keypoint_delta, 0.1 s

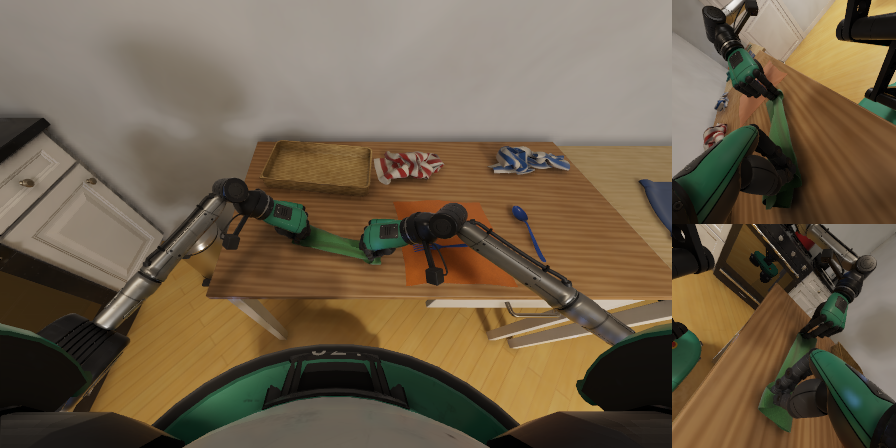R 94 519 273, -3 99 16, -99 -5 14, 0, tips 15 40 125, 25 48 125, 7 49 126, -10 43 56, -22 42 51. L -104 521 322, 3 99 15, -100 2 7, 0, tips 14 -41 124, 23 -44 123, 6 -47 126, -10 -43 56, -22 -42 51. Base. Head 0 52. Camera 1376, 0 82 58, 100 0 0

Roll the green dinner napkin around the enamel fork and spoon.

R500507480500492535500491535t504538480i493484492m496481488r500500500l501500500 L499508478500491537500492537t506466481i495512493m497518488r500500500l501501501 B500500500 E500500
